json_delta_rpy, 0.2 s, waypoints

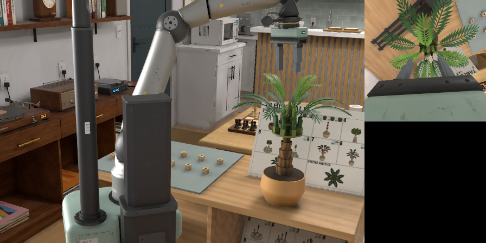R -2 -478 457, -6 -4 -100, 95 30 -7, 60. Base. Camera -1233 258 686, 91 -29 -28, -30 -95 2

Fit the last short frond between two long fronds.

{"done": true}
